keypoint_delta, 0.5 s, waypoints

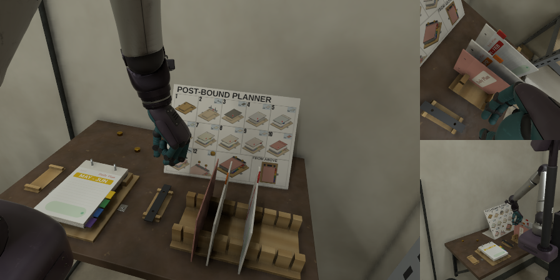R -83 371 506, -36 93 7, 90 37 -23, 12, tips 14 34 124, 23 60 125, 6 61 125, -10 41 66, -22 39 59. Base. Camera 592, 4 53 84, 100 -7 0

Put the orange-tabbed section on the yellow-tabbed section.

R599502477588528481584505484t500500500m500500500r500500500l501500499 B500500500
